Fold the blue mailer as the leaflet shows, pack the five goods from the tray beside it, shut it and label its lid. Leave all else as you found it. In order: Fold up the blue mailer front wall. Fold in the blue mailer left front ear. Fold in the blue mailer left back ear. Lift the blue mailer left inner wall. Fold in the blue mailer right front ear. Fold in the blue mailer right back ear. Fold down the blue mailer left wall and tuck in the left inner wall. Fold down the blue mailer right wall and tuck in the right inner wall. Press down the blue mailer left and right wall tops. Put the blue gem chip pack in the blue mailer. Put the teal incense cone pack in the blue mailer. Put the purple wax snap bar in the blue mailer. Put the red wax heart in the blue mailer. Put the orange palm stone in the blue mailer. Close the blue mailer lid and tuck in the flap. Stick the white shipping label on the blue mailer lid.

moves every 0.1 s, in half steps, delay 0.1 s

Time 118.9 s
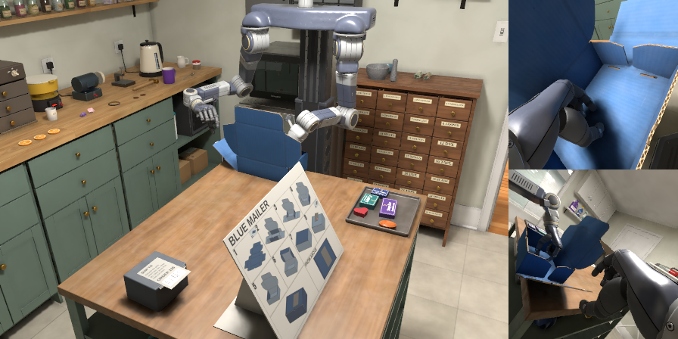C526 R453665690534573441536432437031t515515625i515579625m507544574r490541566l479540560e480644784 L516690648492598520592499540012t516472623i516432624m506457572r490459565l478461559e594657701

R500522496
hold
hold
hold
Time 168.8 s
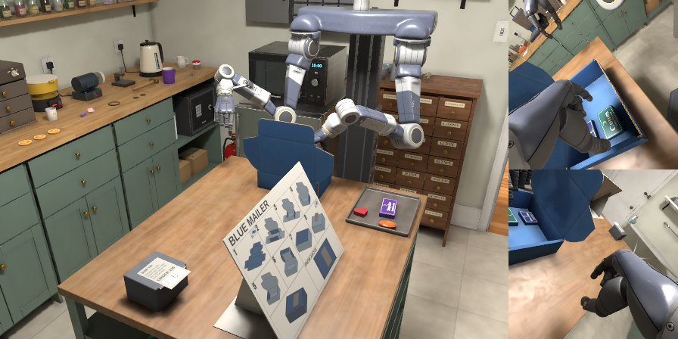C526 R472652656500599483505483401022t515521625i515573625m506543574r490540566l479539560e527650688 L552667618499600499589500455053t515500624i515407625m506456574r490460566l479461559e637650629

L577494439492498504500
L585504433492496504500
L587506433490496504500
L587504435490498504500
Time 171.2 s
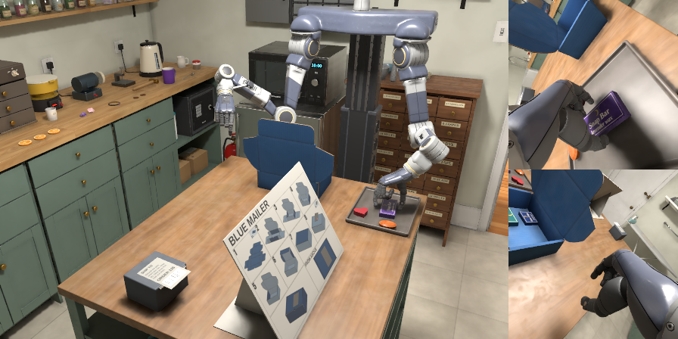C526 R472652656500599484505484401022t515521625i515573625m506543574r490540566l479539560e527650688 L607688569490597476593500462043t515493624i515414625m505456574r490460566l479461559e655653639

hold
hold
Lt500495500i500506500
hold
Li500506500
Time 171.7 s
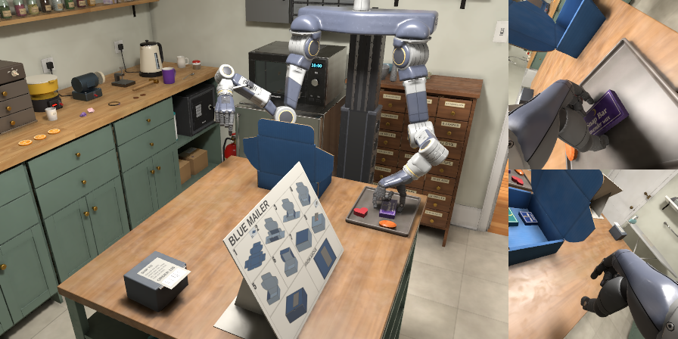C526 R472652656500599484505484401022t515521625i515573625m506543574r490540566l479539560e527650688 L607689569490597476593500462040t515491624i515416625m507456574r490460566l479461559e654653640

Lt500496500i500505500
Li500505500
Lt500496500i500505500
Lt500496500i500505500
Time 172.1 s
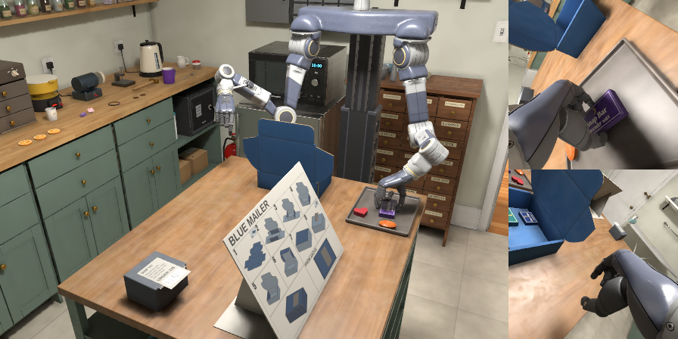C526 R472652656500599484505484401022t515521625i515573625m506543574r490540566l479539560e527650688 L607689569490597476593500462033t515488624i515422625m507456574r490460566l479461559e654653640

Lt500496500i500504500
Lt501498500i501502500
Lt501491499i501508499m500500498r500500498l500500499
Lt501485498i502514498m500500497r500500497l501500497
L500490504t501484498i502515497m500500497
L496452506t501483498i502517497m500500497r500500497l501499497
L490420514m500500497r500500497l501500498e510492484
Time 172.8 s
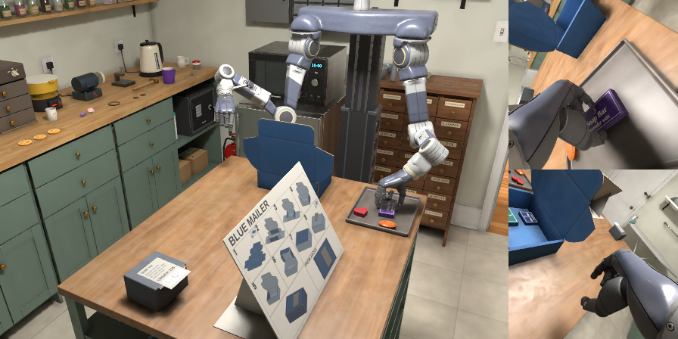C526 R472652656500599484505484401022t515521625i515573625m506543574r490540566l479539560e527650688 L607688569490597476593500462029t515485624i515425625m507456572r490460564l479461557e654653640

L471428534m500500497l500500498
L453452551m500500497r500500497l500500498
L435470563500502500500
L429478569500504500500m500500497r500499497l500499498
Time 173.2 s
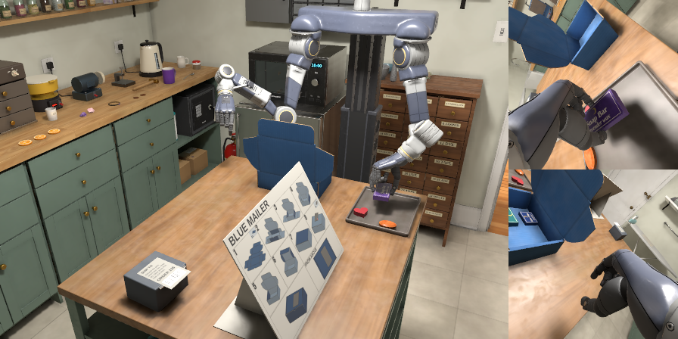C526 R472652656500599484505484401022t515521625i515573625m506543574r490540566l479539560e527650688 L601674576490597476593500462029t515485624i515425625m507456568r490460560l479460555e654653640

L429480573
L429480573500502500500m500500497r500499498l500499498
L423480567500504500500
L415484561
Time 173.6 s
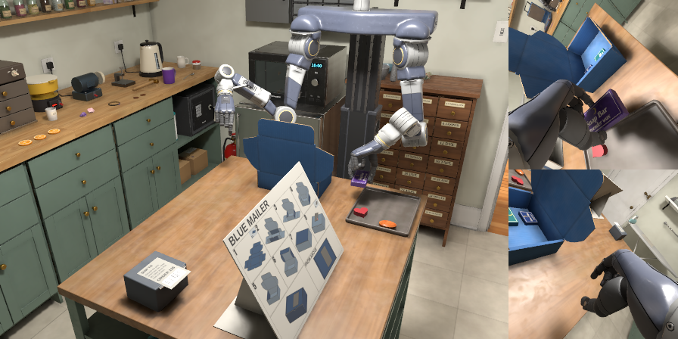C526 R472652656500599484505484401022t515521625i515573625m506543574r490540566l479539560e527650688 L583669593490597476592499460029t515485624i515425625m507456564r490459557l479459552e649655645

L409492552502504502500m500499499r499499499l500499499
L407496546
L409498546500502502500
L407500548498504500500r500499499
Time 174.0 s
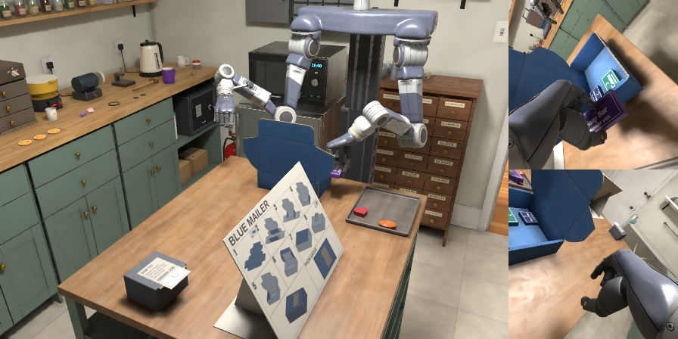C526 R472652656500599484505484401022t515521625i515573625m506543574r490540566l479539560e527650688 L563668604490597477591500458029t515485624i515425625m507455563r490458556l478458551e644654639

L403500544e463480443
L399500538500502502500
L403504534500502502500
L413510533500502502500
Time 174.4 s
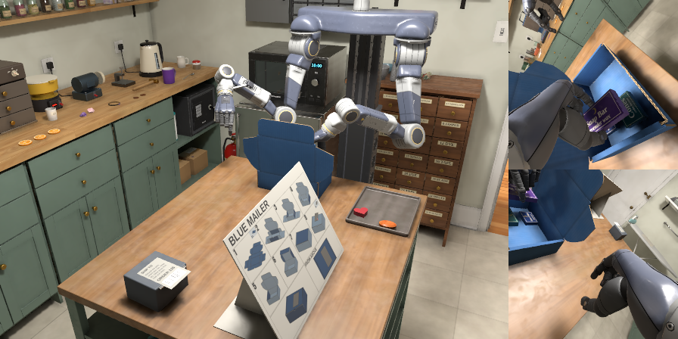C526 R472652656500599484505484401022t515521625i515573625m506543574r490540566l479539560e527651688 L541668613490597477590499456029t515485624i515425625m507455563r490457556l478458551e634648627

L432528527500502502500
L454546521
L480566510
L498576500
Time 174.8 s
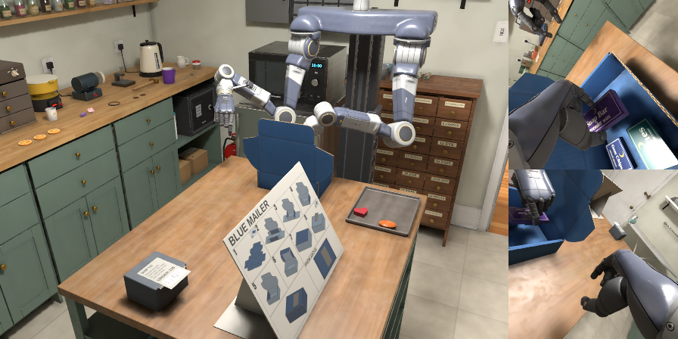C526 R472652656500599484505484401022t515521625i515573625m506543574r490540566l479539560e527651688 L528674618490597477589499455029t515485624i515425625m507455563r490457556l478458551e628647625

L506568500
L508550502500500502500
L506526502
hold
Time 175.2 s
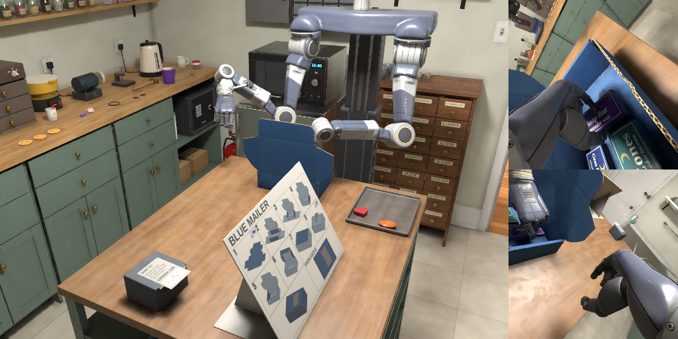C526 R472652656500599484505484401022t515521625i515573625m506543574r490540566l479539560e527651688 L527689619489597477589500455029t515485624i515425625m507455563r490457556l478458551e630650630

hold
Lt501488498i501511498
Lt500497500i500503500
Lt500501500i500499500
Lt500502500i500498500
Lt500503500i500497500
Lt500504500i500495500m500500501r500500501
Lt500504500i500494500m500501505r500503503l500501501
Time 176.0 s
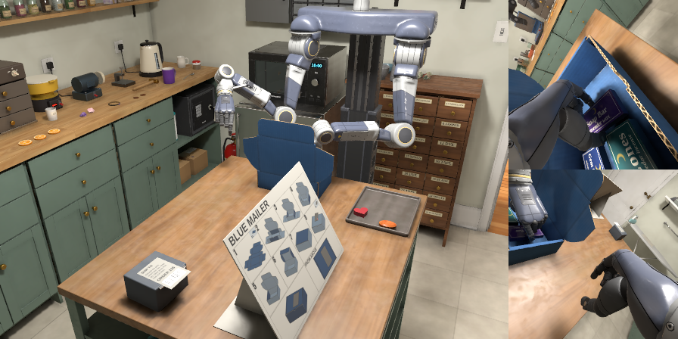C526 R472652656500599483505483401022t515521625i515573625m506543574r490540566l479539560e527651688 L527689619489597477589500455033t515487625i515423625m507455563r490457556l478458551e630650630

Lt500502500m500500506r500502506l501502505
Lm500500506r500501504l500502504
Lm500500506r500500503l501501506
L502488502r500500502
